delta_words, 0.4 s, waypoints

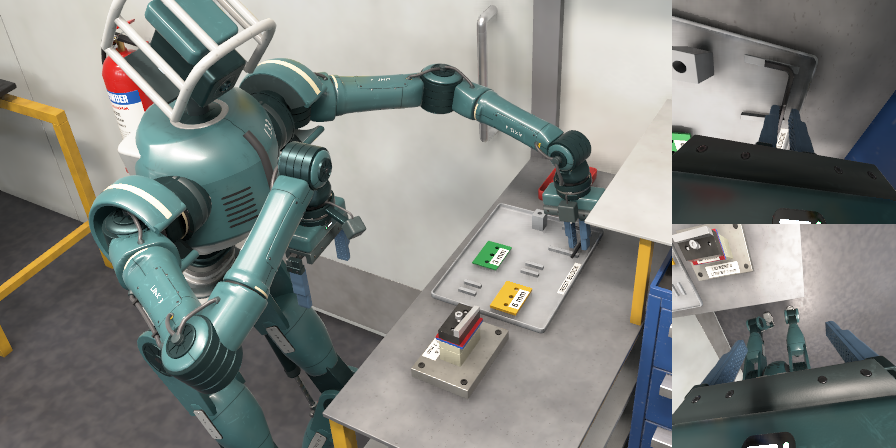R -125 859 1006, 0 100 0, -50 0 -87, 110. L 349 1088 1304, 12 99 -8, 83 -14 -54, 15. Base. Camera 1117, -7 60 80, 99 12 0

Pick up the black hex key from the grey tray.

R right 0 L left 1 down 6 tipaway 0 B500500500
